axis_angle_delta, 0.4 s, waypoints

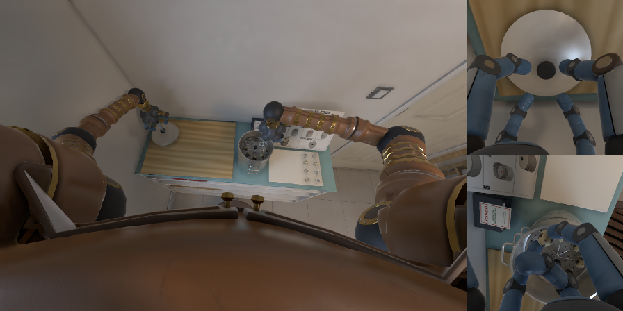R 556 -162 279, 17 -18 -97, -80 55 -24, 96, tips 0 -141 158, 18 0 179, 0 -26 113, -19 0 180. L 668 586 123, 0 0 -100, -70 -71 0, 64, tips 0 42 179, 41 0 179, 0 -41 179, -41 0 179. Base. Camera 97 8 1050, 39 4 -92, 10 -100 0

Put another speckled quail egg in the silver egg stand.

right position: 0.9 3.9 -0.7; rotation: 0.26 -0.28 -0.92 1.5; gripper: 9.5; thumb: 0.0 0.0 0.0; index: -1.0 0.0 -0.5; middle: 0.0 0.0 0.0; ring: 1.1 -0.1 -0.6
left position: 0.0 0.0 0.0; gripper: 6.4; thumb: 0.0 0.0 0.0; index: 0.1 0.0 0.0; middle: 0.0 0.0 0.0; ring: 0.0 0.0 0.1
base: 0.0 0.0 0.0
